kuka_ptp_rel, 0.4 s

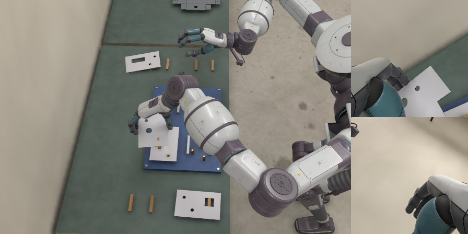R joints 133 64 -92 138 -5 -67 91, 744 -166 1131, 89 8 -45, 44 8 89, 48, tips 21 22 153, 30 91 155, 6 90 155. L joints 147 43 -94 97 72 -83 59, 849 190 1067, 0 7 -100, -99 -12 -1, 106, tips 21 5 153, 30 -120 154, 6 -121 154. Torso joints 281. Base. Camera 652 1089 2342, 7 -60 -80, -100 -7 -4

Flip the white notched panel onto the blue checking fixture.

R: PTP_REL {A1 -7.09, A2 -2.59, A3 1.58, A4 0.14, A5 -27.43, A6 3.70, A7 16.50}
R: GRIP(43.6)
R: SET_thumb({thumb_x 0.0, thumb_y -1.6, thumb_z 0.0})
R: SET_index({index_x 0.0, index_y -0.7, index_z -1.0})
R: SET_middle({middle_x 0.0, middle_y -1.1, middle_z -0.1})
L: PTP_REL {A1 -0.47, A2 -3.61, A3 5.41, A4 -2.75, A5 10.39, A6 6.95, A7 -20.63}
L: GRIP(91.1)
L: SET_thumb({thumb_x 0.0, thumb_y 2.7, thumb_z -0.3})
SET_torso({t1 1.1})
